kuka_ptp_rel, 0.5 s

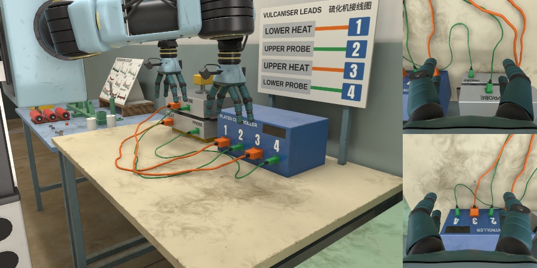R joints 99 57 -100 110 94 -87 -37, 448 -225 189, -1 0 -100, -1 100 0, 112, tips 19 -66 131, 19 67 131, -19 66 131, -19 -66 131. L joints 97 35 -96 102 95 -86 -24, 464 106 196, 1 0 -100, 0 100 0, 112, tips 18 65 131, 19 -66 131, -19 -66 131, -19 66 131. Torso joints 767. Base. Camera -110 -878 375, 56 78 -27, 81 -59 -1

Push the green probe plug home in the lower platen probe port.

R: PTP_REL {A1 2.24, A2 3.22, A3 1.78, A4 4.36, A5 1.93, A6 -3.28, A7 1.32}
L: PTP_REL {A1 2.99, A2 5.78, A3 0.15, A4 5.73, A5 2.23, A6 -1.57, A7 -0.08}
